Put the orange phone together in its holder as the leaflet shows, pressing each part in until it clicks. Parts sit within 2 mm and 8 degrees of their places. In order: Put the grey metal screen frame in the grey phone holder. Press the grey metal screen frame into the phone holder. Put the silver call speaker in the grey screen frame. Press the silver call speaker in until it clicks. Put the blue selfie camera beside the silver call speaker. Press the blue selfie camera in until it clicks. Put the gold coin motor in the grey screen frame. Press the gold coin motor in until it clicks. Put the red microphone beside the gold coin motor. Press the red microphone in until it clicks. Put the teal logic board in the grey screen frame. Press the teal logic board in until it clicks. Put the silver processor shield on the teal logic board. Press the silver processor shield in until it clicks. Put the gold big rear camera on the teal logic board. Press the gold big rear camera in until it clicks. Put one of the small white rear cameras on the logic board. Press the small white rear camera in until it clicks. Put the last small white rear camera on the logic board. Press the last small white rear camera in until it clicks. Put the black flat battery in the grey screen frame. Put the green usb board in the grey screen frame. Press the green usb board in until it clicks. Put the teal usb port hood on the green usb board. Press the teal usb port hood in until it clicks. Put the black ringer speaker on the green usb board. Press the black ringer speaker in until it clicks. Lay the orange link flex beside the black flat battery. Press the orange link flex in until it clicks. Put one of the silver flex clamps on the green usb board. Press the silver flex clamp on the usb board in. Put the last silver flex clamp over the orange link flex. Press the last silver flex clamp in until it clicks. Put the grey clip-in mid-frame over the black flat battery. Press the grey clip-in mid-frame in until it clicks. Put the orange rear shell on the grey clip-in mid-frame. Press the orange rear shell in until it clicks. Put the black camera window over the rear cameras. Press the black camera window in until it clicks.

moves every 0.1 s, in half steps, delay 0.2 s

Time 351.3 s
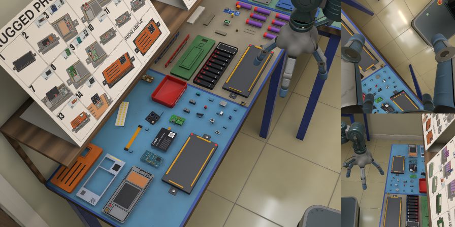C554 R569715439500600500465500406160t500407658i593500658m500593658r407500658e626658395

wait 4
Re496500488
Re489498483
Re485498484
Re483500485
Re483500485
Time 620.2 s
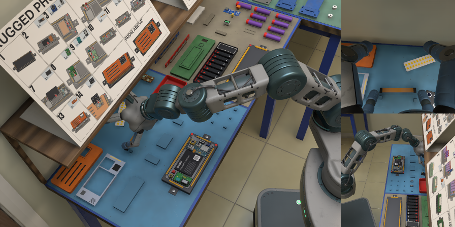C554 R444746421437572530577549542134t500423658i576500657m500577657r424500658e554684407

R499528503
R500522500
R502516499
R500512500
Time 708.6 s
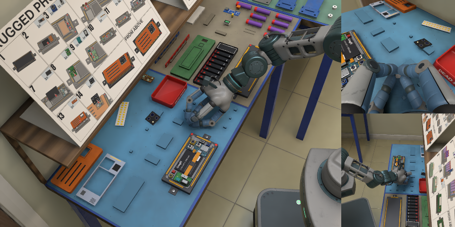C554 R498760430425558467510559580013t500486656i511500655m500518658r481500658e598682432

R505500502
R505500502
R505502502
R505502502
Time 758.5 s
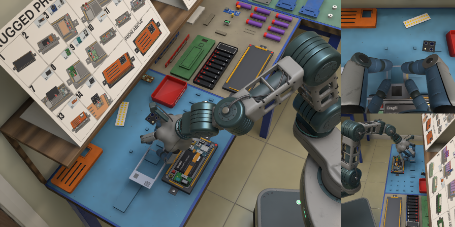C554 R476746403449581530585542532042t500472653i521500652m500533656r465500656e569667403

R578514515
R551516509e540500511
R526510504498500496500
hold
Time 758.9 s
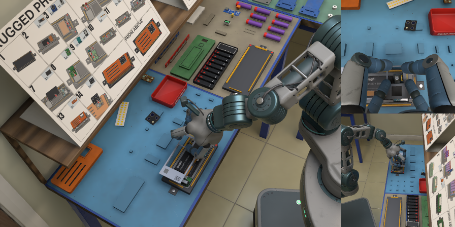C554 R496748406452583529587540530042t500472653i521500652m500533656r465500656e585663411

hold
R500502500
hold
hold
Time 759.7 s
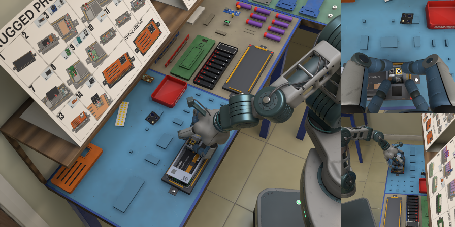C554 R500750407454584528588538530042t500472653i521500652m500533656r465500656e588664411

R502508499
R500508500
Re505506496
R501504502
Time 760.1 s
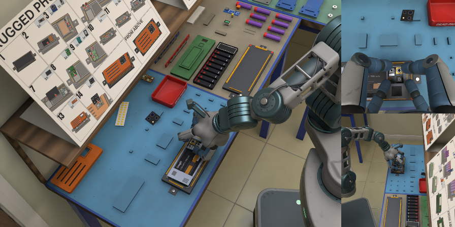C554 R500752406455585528588537529042t500472653i521500652m500533656r465500656e587664411

hold
hold
R500500500
hold
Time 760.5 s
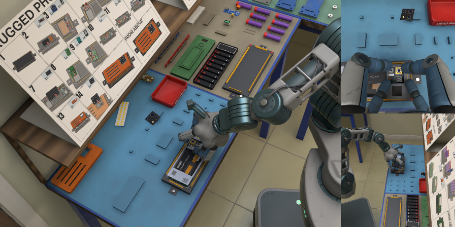C554 R500753407455585528588537529042t500472653i521500652m500533656r466500656e587665410

hold
R500498500500498500500
R500496500500496500500
R498498501500496500500
R498500501500496500500
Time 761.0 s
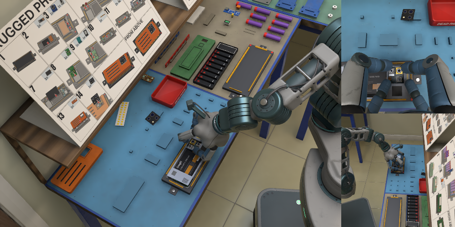C554 R500753407454585527588537530042t500472653i521500652m500533656r466500656e587665410

R500502500
R500502500
hold
hold
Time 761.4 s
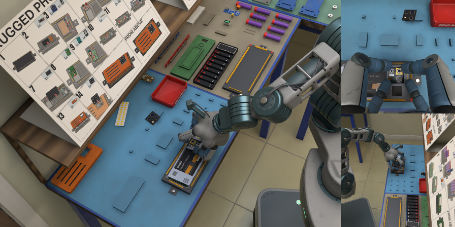C554 R500753407454585526587537532042t500472653i521500652m500533656r466500656e588665411

hold
R502498499499498498500
hold
R500498500500498500500
R499500498500496500500
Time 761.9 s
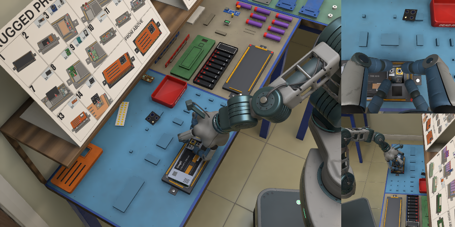C554 R500753407454585526587537533042t500472653i521500652m500533656r467500656e588665411

hold
R502502499
R500504500
R500506500
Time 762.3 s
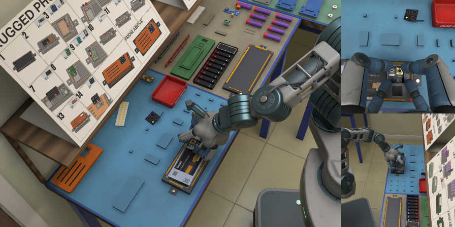C554 R500753406454585525586537534041t500472653i521500652m500532656r468500656e588665411

hold
Ri501500500r511500496
Rt500496502i506500502m500493498r505500499
Rt500489503i516500504m500504500r495500501
Rt500484504i521500505m500511502r488500502
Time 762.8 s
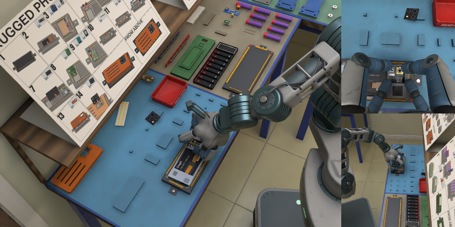C554 R500754406454585525586537534041t500472653i522500652m500533656r468500655e588665411

Ri517500503m500513501r486500502
Ri510500502m500513502r484500503
R501502497500500500500m500510501r484500503
Rm500504501r483500503
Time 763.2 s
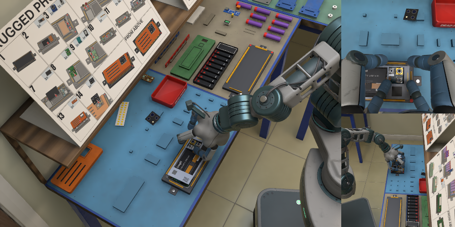C554 R500754407454585525586537534063t500457657i540500657m500540657r466500655e588665411

Rm500499500r481500503
R500498496r480500503
R499492494t500494500i506500500m500502500r473500502
R495480487t500483500i518500500m500515500r461500499
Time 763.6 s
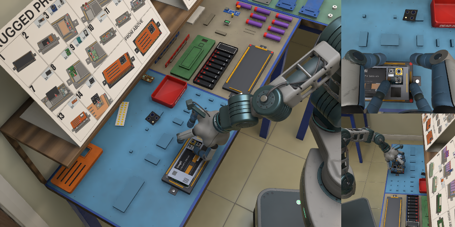C554 R500753407453585525586538533073t500456658i544500658m500548658r463500656e588665411

R489470479t500472500i528500500m500527500r451500494
R483474470t500475500i526500500m500526500r465500495
R481484467t500485499m500517499r491500499
R479488466r506500502
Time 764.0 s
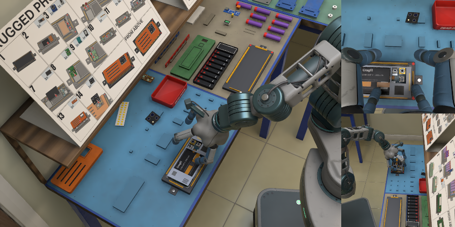C554 R499749404453585525586537534102t500439658i560500658m500559658r425500657e588664411

R480488467r512500503
R490494481r509500502
hold
R500498500
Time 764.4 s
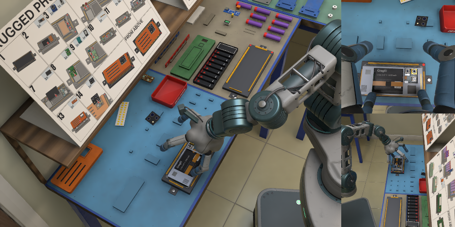C554 R494746397454585525586537534133t500424657i576500658m500576657r418500656e583665408

hold
hold
hold
R481502501500504500500
R465504504500508500500
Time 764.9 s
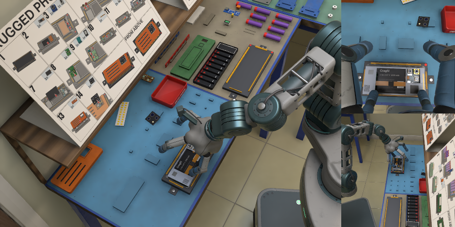C554 R494746396454585525586537534133t500424657i576500658m500576657r423500657e583665408

R473510503
R492510501
R503508501
R500508500
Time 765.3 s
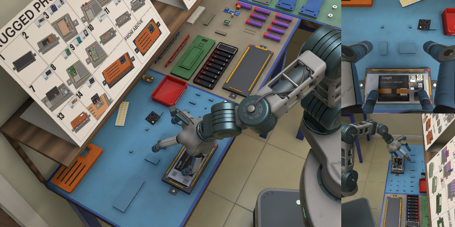C554 R489747397455585527588537531133t500424657i576500658m500576657r423500657e578666405

hold
R500504500
hold
R499502503
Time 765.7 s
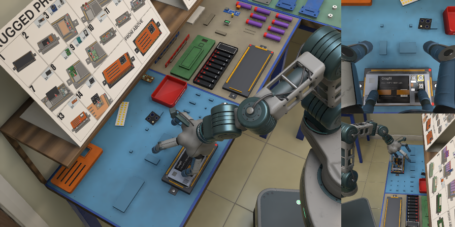C554 R489748397454585527588537531133t500424657i576500658m500576657r423500657e577666405

R497502503
R497502503r501500501
Rm500501500
R499504503
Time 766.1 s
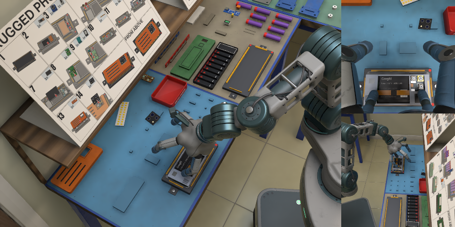C554 R489748397455585526588537531133t500424657i576500658m500576657r423500657e577666405

R499508503
R498510501
R500514500
R500516500
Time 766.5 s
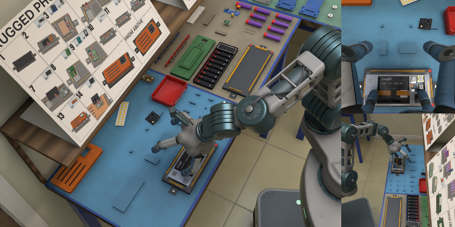C554 R489748397455585526588537531133t500424657i576500658m500576657r423500658e577666406

hold
R500514500
R500502500
R500486500m500501501
R499472503r501500500
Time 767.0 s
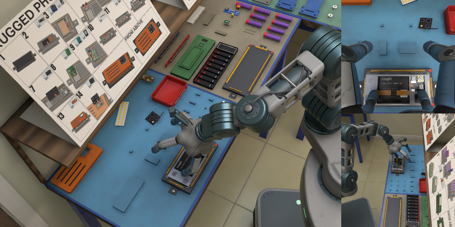C554 R489749397455586526588537531133t500424657i576500658m500576657r423500658e577666406

R500468500
R500482500m500499500r499500500
hold
hold
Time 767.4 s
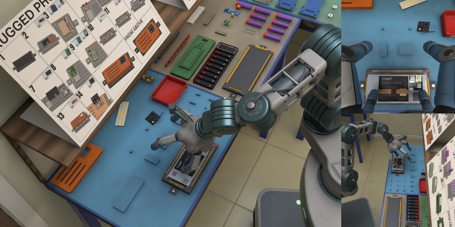C554 R489744398455585526588537531134t500424657i576500658m500577658r424500658e578666406

hold
R501512497
R505522496
R503520497
R502514499
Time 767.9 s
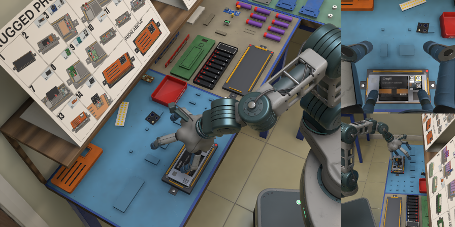C554 R489744397454585527588537531133t500424657i576500658m500576658r423500658e578666406

R500512500
R500508500
R500504500
R501504502
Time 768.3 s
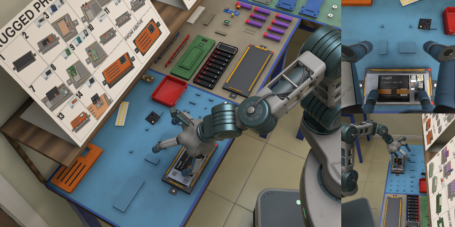C554 R489748397454585527587537531133t500424657i576500658m500576658r423500658e578666405

R499504503
R497502503r500500499
R495502504
Rm500501499
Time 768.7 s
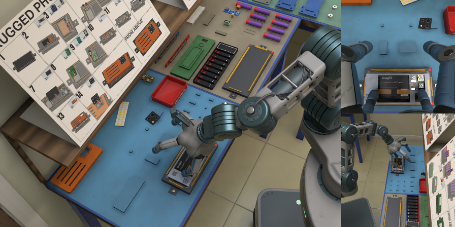C554 R489748397454585526587537531133t500424657i576500658m500576658r423500658e578666405

R498502501r501500500
R498504501
R498508501
R500512500
R500514500
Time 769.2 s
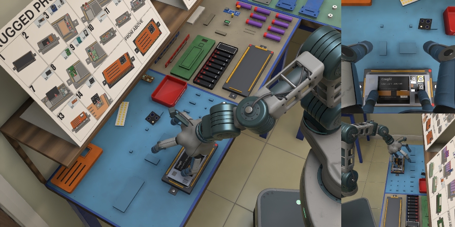C554 R489748397455585526588537531134t500424657i576500658m500577657r423500657e577666405

R500518500m500501501r500500501
hold
R500516500
R500502500
R500486500
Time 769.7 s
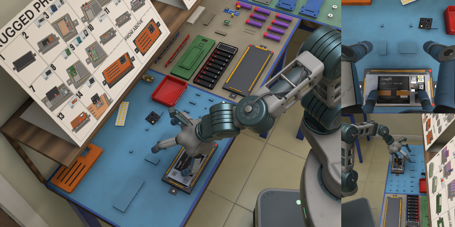C554 R489749397455586526588537531133t500424657i576500658m500576657r424500657e577666405

R499472503
R500468500
R498480501m500499500
hold
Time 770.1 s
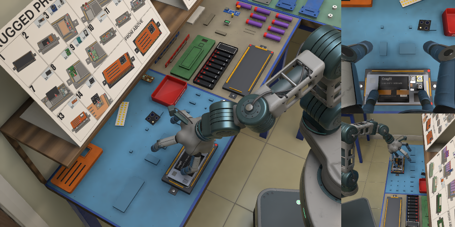C554 R489746397455585526588537531135t500424657i576500658m500577658r423500658e578666406

R500500500
hold
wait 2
Re496492502
hold
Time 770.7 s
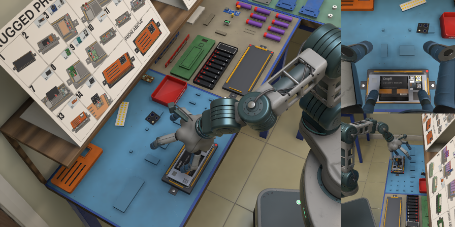C554 R489743397454585527587537531134t500424657i576500658m500577658r423500658e578666406

Re494490502
hold
hold
hold
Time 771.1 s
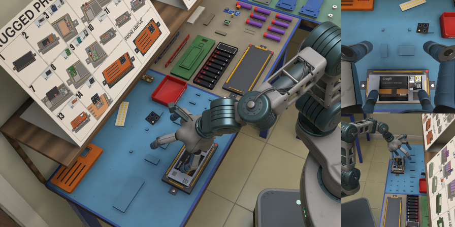C554 R489743398454585527587537531134t500424657i576500658m500577658r423500658e578664407

hold
hold
hold
Re510494478
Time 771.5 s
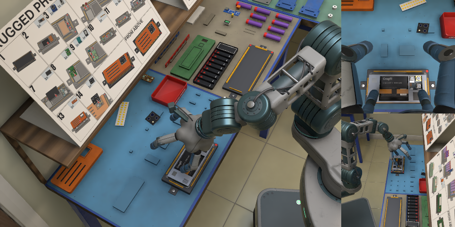C554 R488743397454585527587537531134t500424657i576500658m500577658r423500658e577664407

Re514496470
Re519498462
Re525500450
Re531502439
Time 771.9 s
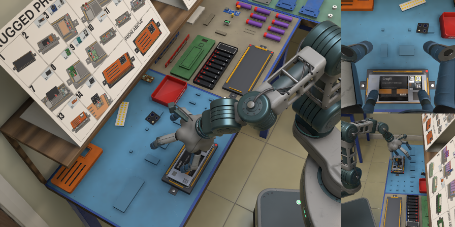C554 R489743397454585527588537531134t500424657i576500658m500577658r423500658e577664407

Re538504425
Re542506410
Re548508393
Re545506405
Re540504420
Re534502431
Re531500439
Re528500447
Re524498453
Re521498456
Re520496461
Re517496464
Re516496467
Rt500502500m500499500e515494468
R510504493501500502500t500513500i489500500m500488500r511500500e520496474
R526512485502500506500
R539520479503500507500t500512500i489500500m500489500r511500500e523490484
R527520478505500507500t500512500i489500500m500489500r511500500e521484474
R523514484504500505500t500512500i489500500m500489500r511500500
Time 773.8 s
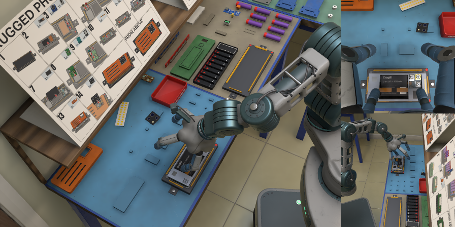C554 R491744396453584528587539531115t500434657i569500658m500568658r431500658e580664405

R530514483502500506500t500512500i489500500m500489500r511500500
R533516480503498507500t500512500i489500500m500488500r511500500
R537516475503498507500t500512500i488500500m500488500r512500500
R540518477503500507500t500512500i487500500m500488500r512500500
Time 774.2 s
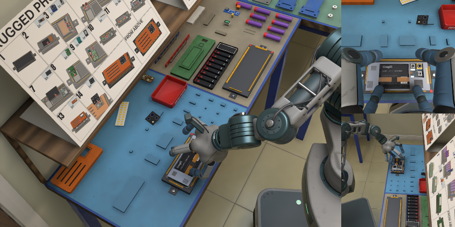C554 R497747392449581530585541532089t500448657i556500658m500556658r443500658e585664399

R532518482503502507500t500512500i487500500m500487500r513500500e499516503
R518518490t500510500i487500499m500487499r513500499e496516500
R506518498498504510500t500505500i488500500m500488500r513500500e497516499
R499516503t500503500i494500500m500494500r506500500e497512499
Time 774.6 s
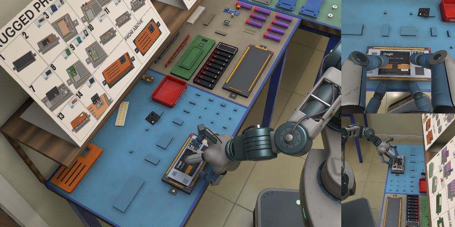C554 R504751387447579532584542536059t500464657i542500658m500542658r457500658e590671400

R497510503i496500500m500496500r505500500e496502495
R494506502t500504499i495500498m500496498r504500498e495492493
R494504502t500501500i498500500m500498500r502500500e494488492
R497502503t500499500r501500500e495488493
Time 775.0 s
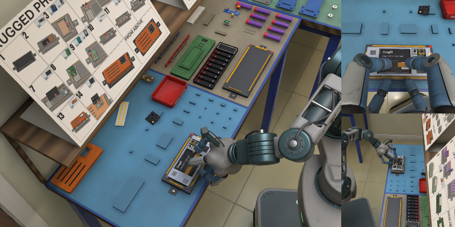C554 R504754388445577533583544535043t500470657i532500658m500531658r468500658e591677401

R497502503e495486493
R497502503t500499500e495486493
Re495488493
R501498497e496488495
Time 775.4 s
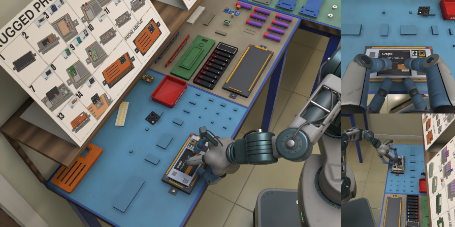C554 R503754388445577533583545534040t500470657i530500658m500530657r470500657e590677401

R503492497t500489500i511500500m500511500r489500500e497484497
R504486498t500477500i523500500m500523500r477500500e499480498
R495480504t500471501i533500500m500533500r467500500e500480500
R476476515t500465500i537500500m500537500r463500500
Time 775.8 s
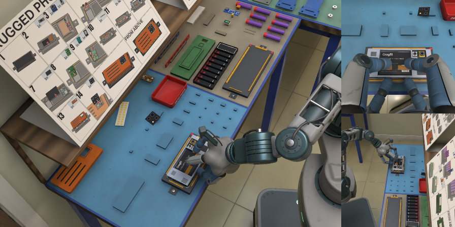C554 R503753388445577533583545534045t500467657i532500658m500532658r468500657e590676401

R461476525i527500499m500527499
R454478530
R454476530
R455476528
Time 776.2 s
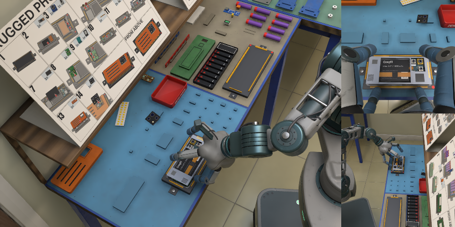C554 R498748391445577532582545534123t500428658i571500659m500571658r429500658e589674401

R464480522t500499500
R481488512
hold
hold
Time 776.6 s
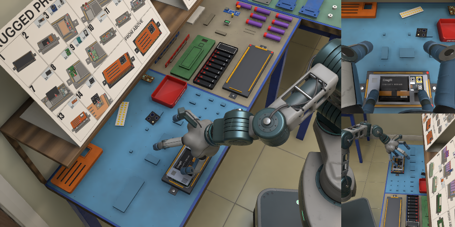C554 R489744397445577532583545534133t500424658i576500658m500576657r424500658e584674403

hold
R507506497e500486496
R512514493
R510516493
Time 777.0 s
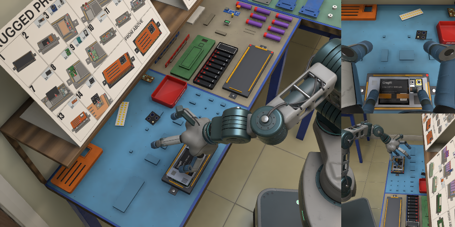C554 R489743397444577532582545534134t500423658i576500657m500576657r424500658e584674403

R504516498
R500512500
R500510500
R500510500
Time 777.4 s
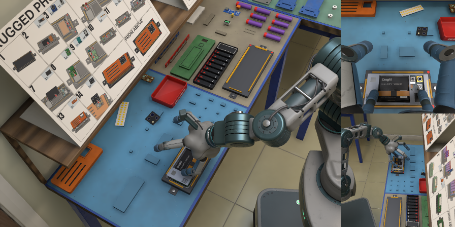C554 R490746397444577532582545534134t500423658i576500657m500576657r424500658e584672402

R500510500
R500510500
R500514500
Rr499500500
R502512499
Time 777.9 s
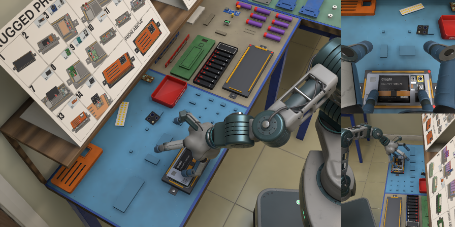C554 R490747396444577532582546534133t500423658i576500657m500576657r424500658e584673402

R500498500m500502501
R500484500r498500500
R498470501r498500499
R500468500m500499500r499500500
R498480501
